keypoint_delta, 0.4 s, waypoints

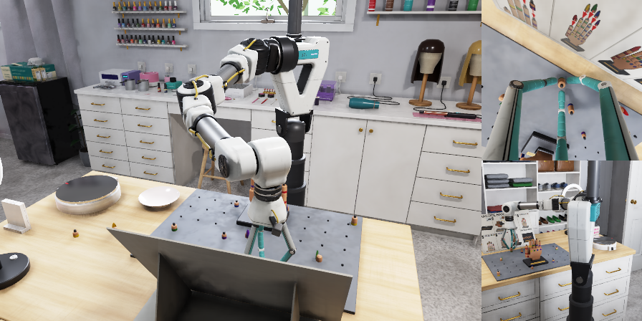R 55 568 657, 0 100 0, -94 0 33, 26, tips 0 -18 200, 17 9 200, -18 10 199. Base. Camera 611, 0 40 92, 100 1 0

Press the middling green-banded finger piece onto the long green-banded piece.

R499507501490499503512500495t500505500i495497500m505497500 B500500500
